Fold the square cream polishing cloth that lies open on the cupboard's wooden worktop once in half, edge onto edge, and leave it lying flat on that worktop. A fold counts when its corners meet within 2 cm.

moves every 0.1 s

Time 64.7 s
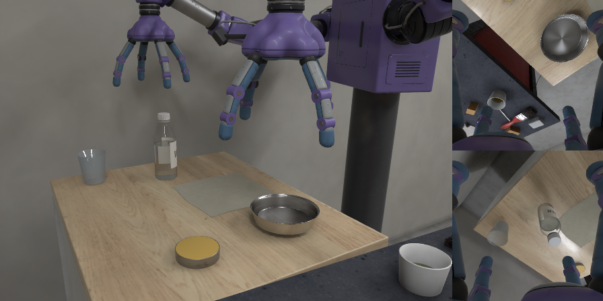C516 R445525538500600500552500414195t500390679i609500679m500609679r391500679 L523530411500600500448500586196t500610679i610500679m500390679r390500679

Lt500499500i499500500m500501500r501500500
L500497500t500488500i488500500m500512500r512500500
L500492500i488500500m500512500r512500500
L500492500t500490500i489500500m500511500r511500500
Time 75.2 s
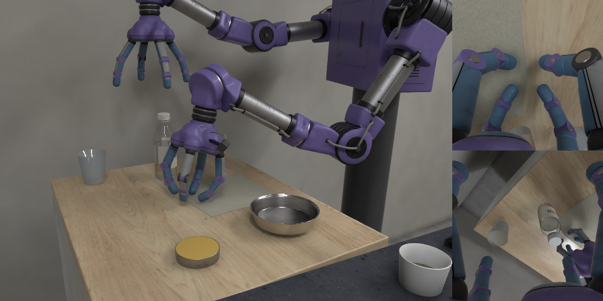C516 R445525538500600500552500414195t500390679i609500679m500609679r391500679 L477588469480597487480483404052t500536679i536500679m500464679r464500679

L501504500
hold
hold
L493502495i502499501
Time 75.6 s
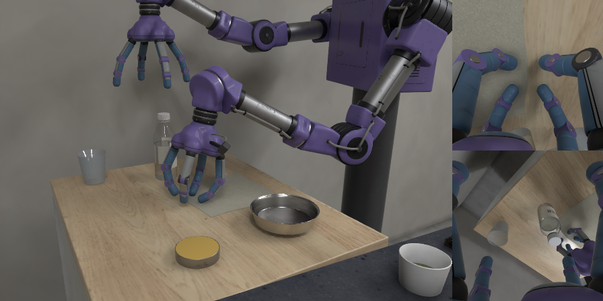C516 R445525539500600500552500414195t500390679i609500679m500609679r391500679 L477588468479597487480483403051t500536679i534500678m500465678r464500679

L485502489m501498501
L478502484i503500501
L476502481i503500502
L473502479
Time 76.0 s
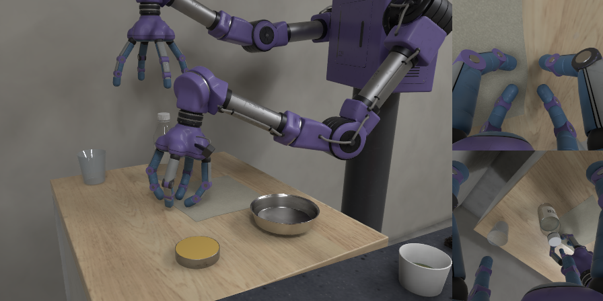C516 R445525539500600500552500414195t500390679i609500679m500609679r391500679 L468588462480597487480483403052t500536679i535500678m500465678r464500679

L472502479i503500502
L472502479m500498501
L473502479i504500502m500498501
L473502479
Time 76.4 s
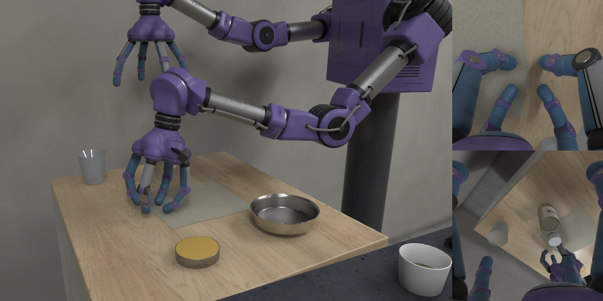C516 R445525538500600500552500414195t500390679i609500679m500609679r391500679 L456588453480597487480483403052t500536679i535500679m500464679r464500679

L472502479
L472502480m499498501
L473502480i504501501
L477502483
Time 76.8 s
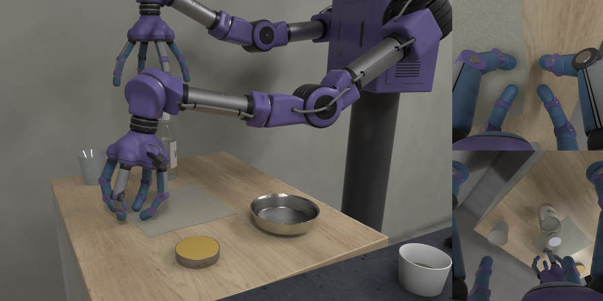C516 R445525539500600500552500414195t500390679i609500679m500609679r391500679 L445588444481597487480484403053t500536679i536500679m500464679r464500679

L482500487
L490490493
L494480500
L491478511i499500500m500501500
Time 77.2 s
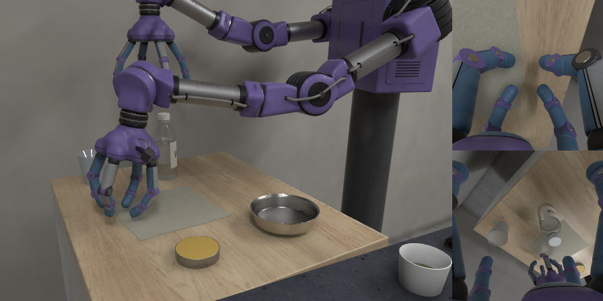C516 R445525538500600500552500414195t500390679i609500679m500609679r391500679 L440582442479597487480483403054t500536679i539500680m500463680r464500679

L485486521i498500499m500501499
L481494527i497500499
L481498527
L484500525500501500500
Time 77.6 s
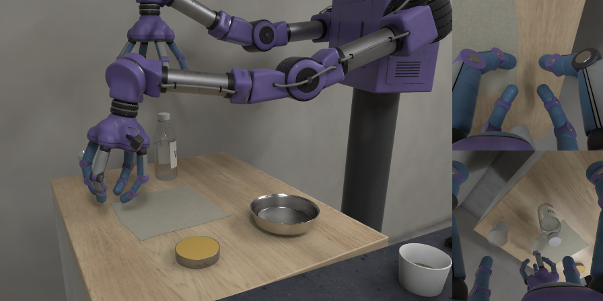C516 R445525538500600500552500414195t500390679i609500679m500609679r391500679 L433580453480597487480483403053t500536679i536500679m500464679r464500679

L487500520
L492500512
hold
hold
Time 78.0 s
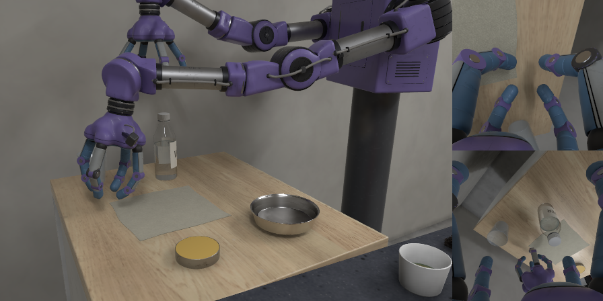C516 R445525538500600500552500414195t500390679i609500679m500609679r391500679 L430580457480597487479483404053t500536679i536500679m500464679r464500679

hold
L502509500
L504517500
L503521500
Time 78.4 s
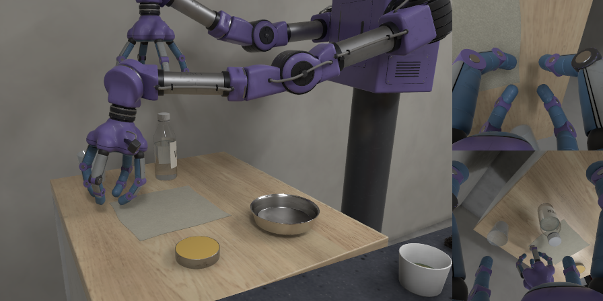C516 R445525538500600500552500414195t500390679i609500679m500609679r391500679 L431585457480597487479483404053t500536679i536500679m500464679r464500679

L501517500
L500509500
L500503500
Lm501500501
Li501499501
Lt500495500i496499501m501504501r505500500
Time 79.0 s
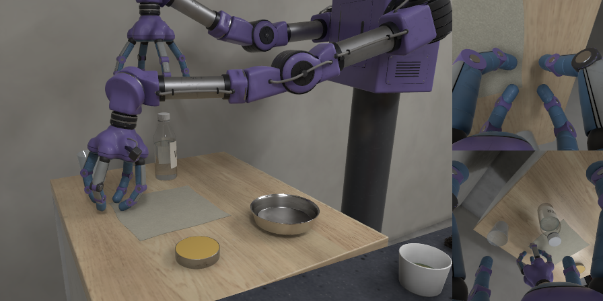C516 R445525539500600500552500414195t500390679i609500679m500609679r391500679 L431588457479597487479483404051t500536679i535501679m500465679r465500679

L503503499m500504500
L507504499t500495500i495499500m500505500r505500500
L509504498t500495500i495500500m500505500r505500500
L509504498t500495500i496500500r505500500
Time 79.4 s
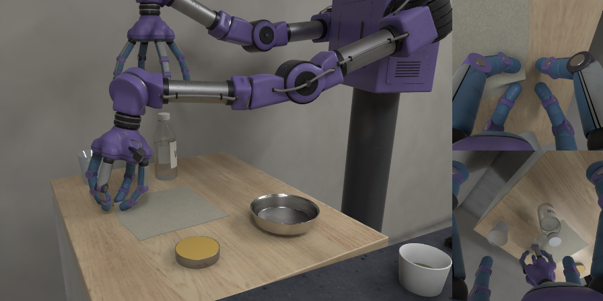C516 R445525539500600500552500414195t500390679i609500679m500609679r391500679 L434588457479597487480483404036t500528679i527500678m499473678r471500679

L509504497t500495500i497500501m501504501r505500500
L509504497t500495500i497500501m501503501r505500500
L506504498t500495500i497499501m501503501r505500500
Lt500495500i497499501m501503501r505500500
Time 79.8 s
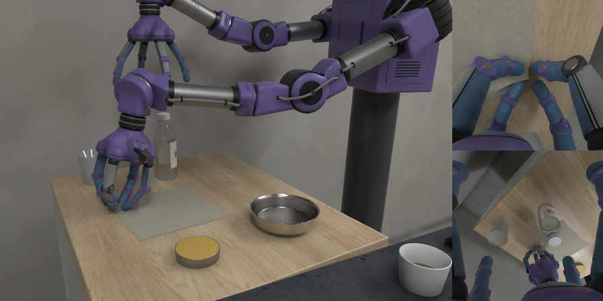C516 R445525538500600500552500414195t500390679i609500679m500609679r391500679 L436589456479597487479483404024t500522679i520501678m499479678r477500679

Lt500495500i497499501m501503501r506500500
Lt500495500i497499501m501503501r506500500
L501503499t500495500i497499501m501503501r506500500
Lt500495500i497500501m501503501r506500500
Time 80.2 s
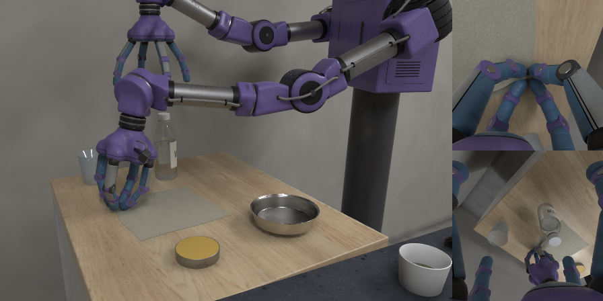C516 R445525539500600500552500414195t500390679i609500679m500609679r391500679 L436589456479597487479483404012t500516679i515500678m499484678r483500680

Lt500495500i496500501m501504501r506500500
Lt500498499i498500499m501502499r504500498
L501503500t500493496i490499495m501510495r512500494
Lt500488494i484499491m502516491r517500490
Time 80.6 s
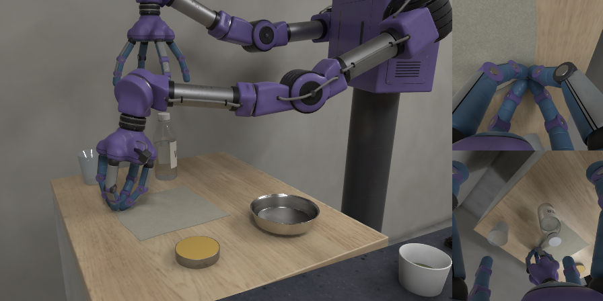C516 R445525538500600500552500414195t500390679i609500679m500609679r391500679 L436589456479597487479483404006t500512678i513501678m498487678r487499679

Lm502515492
Lt500489494r517501490
Lt500491495i487498493m503513493r515501491
L500500499t500493496i490498495m503510495r512501494
L501492498t500494496i491498495m503508495r511501494
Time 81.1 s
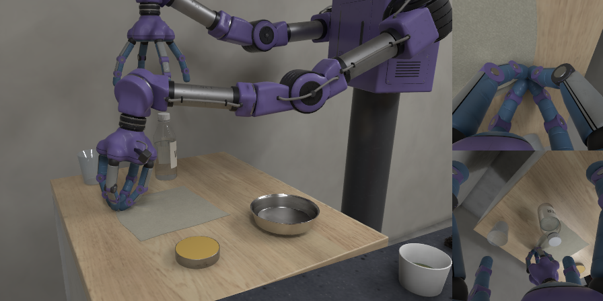C516 R445525538500600500552500414195t500390679i609500679m500609679r391500679 L436589456479597487479483404004t500511679i512501678m498488678r487498679

L502482496t500495497i492498496m502508496r510502495
L503478494i493499496m502507496r509502495
L505480491t500495498
L507483488m502506497
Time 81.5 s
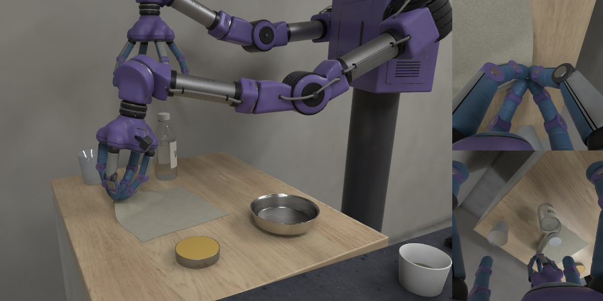C516 R445525538500600500552500414195t500390679i609500679m500609679r391500679 L438580453479597487480483404004t500511679i512501678m498488678r487499679

L508484486r508501496
L509486484t500496497i494499497
L509489482t500497498m502505498r507502497
L510492481i495499498m502504498r506502497
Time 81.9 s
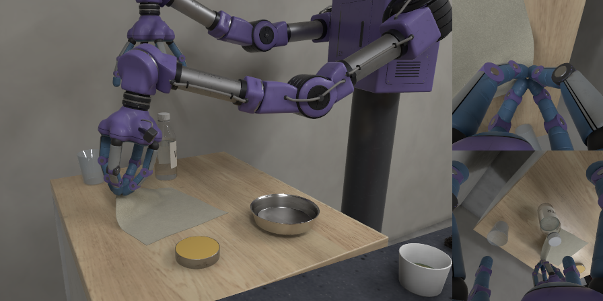C516 R445525538500600500552500414195t500390679i609500679m500609679r391500679 L442575446479597487479483404005t500512679i513501679m498488678r487499680

L511494480m502505498r507501497
L512497479
L512501480
L511504480m502504498r506501497
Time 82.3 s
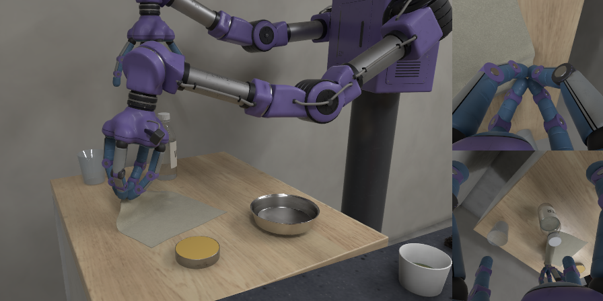C516 R445525538500600500552500414195t500390679i609500679m500609679r391500679 L447574438479597487479483404005t500512679i513501679m498487679r488499680

L510506481t500497499i495499498m502503498r505501497
L509508483i496499498
L508510485r504501498
L507513487t500498499i497499499m501503499
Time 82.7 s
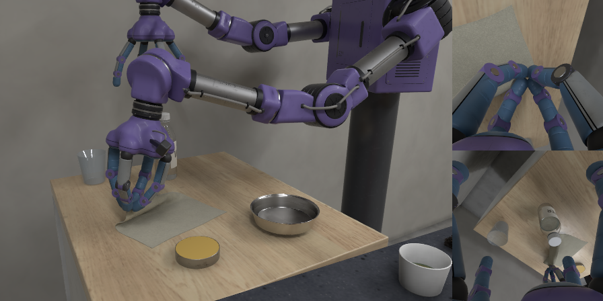C516 R445525538500600500552500414195t500390679i609500679m500609679r391500679 L451577431479597487479483404006t500512679i513501679m499487679r487499680

L506515490r504501498
L504516493m501502499
L502515496
L501509498r503501498
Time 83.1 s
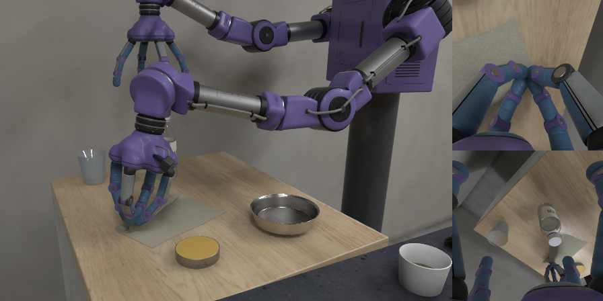C516 R445525538500600500552500414195t500390679i609500679m500609679r391500679 L452584428480597487479483404006t500512679i513500680m499486679r487499680

hold
L500500500i498500499
Lt500499499r503501499
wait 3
Lt500504500i504499499m501496500r497500499
Lt500515501i514499500m501486501r485500500
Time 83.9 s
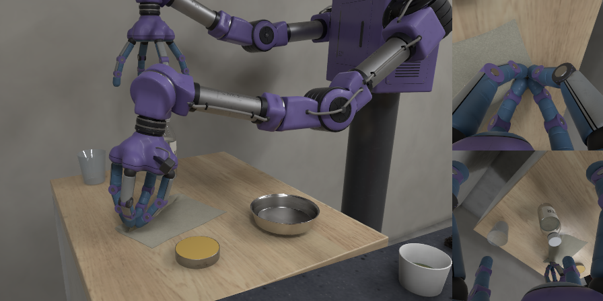C516 R445525538500600500552500414195t500390679i609500679m500609679r391500679 L452584428479597487479483404008t500513679i514500679m499486679r487500679

Lt500520500i521500499m501479500r477500501
Lt500518500i519500500m500482500r481500500
hold
Lm500495500
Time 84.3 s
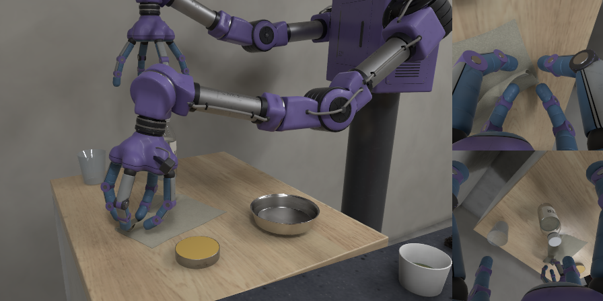C516 R445525538500600500552500414195t500390679i609500679m500609679r391500679 L452584428479597487479483404049t500535679i534500679m500466679r466500679

hold
hold
hold
L500499500500499500500
L500490500500497500500
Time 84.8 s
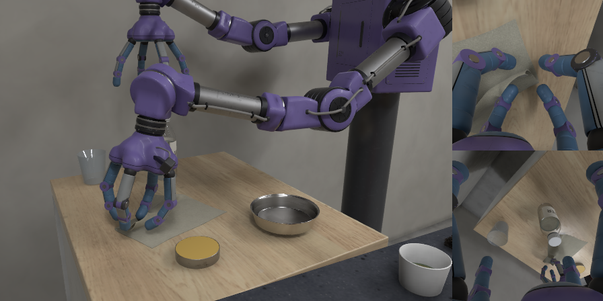C516 R445525538500600500552500414195t500390679i609500679m500609679r391500679 L453584428480597487480483403052t500536679i536500679m500464679r465500679

L501481503500495500500
L504479512500493500500
L509483523500492499500
L512490531500491499500
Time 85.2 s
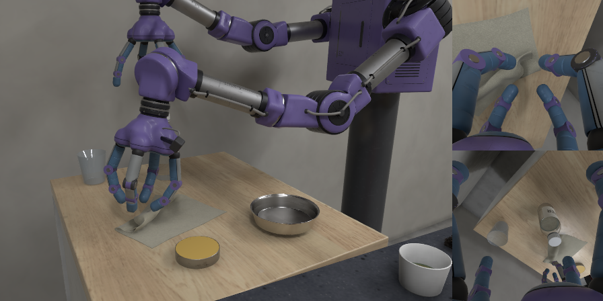C516 R445525539500600500552500414195t500390679i609500679m500609679r391500679 L455576435481597485491483402052t500536679i536500679m500464679r465500679

L513497534500490499500
L514501536501490499500
L514501537501491499500
L513500535500491499500
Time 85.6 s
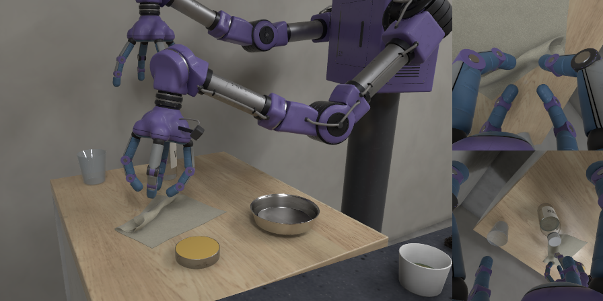C516 R445525538500600500552500414195t500390679i609500679m500609679r391500679 L461575450483597482505483402052t500536679i536500679m500464679r465500679

L512500532500492499500
L510501526500493499500
L508501519500495499500
L504501510
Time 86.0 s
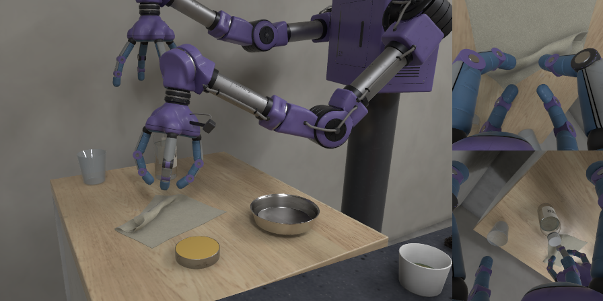C516 R445525539500600500552500414195t500390679i609500679m500609679r391500679 L465575460485597480514482403052t500536679i536500679m500464679r465500679

L501500503
hold
L500500500501500500500
hold
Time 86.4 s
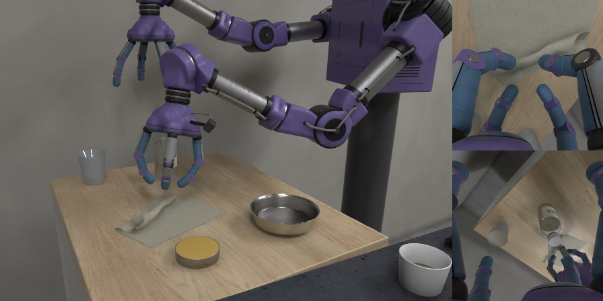C516 R445525539500600500552500414195t500390679i609500679m500609679r391500679 L465575460485597481514483402052t500536679i536500679m500464679r465500679

hold
L496506504500493500500
L493512509500486500500
L492515512500483499500
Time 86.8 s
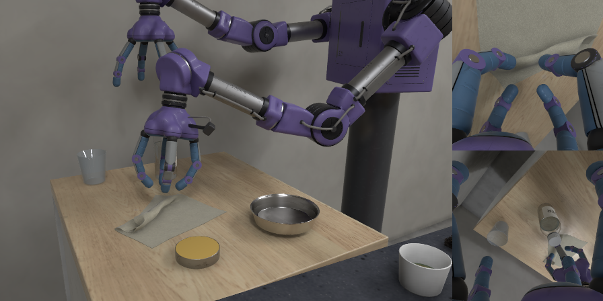C516 R445525538500600500552500414195t500390679i609500679m500609679r391500679 L463579462488597480526483405052t500536679i536500679m500464679r465500679

L492515511500483500500
L493516509500483500500
L495516507500483500500
L497515504499485501500
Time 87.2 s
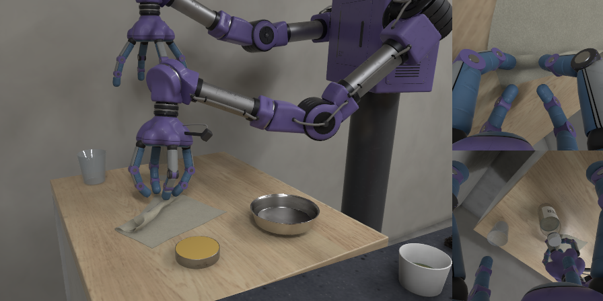C516 R445525538500600500552500414195t500390679i609500679m500609679r391500679 L460585465494597477550483415052t500536679i536500679m500464679r465500679

L499515502499487501500
L499509501500492500500
L500503500
hold
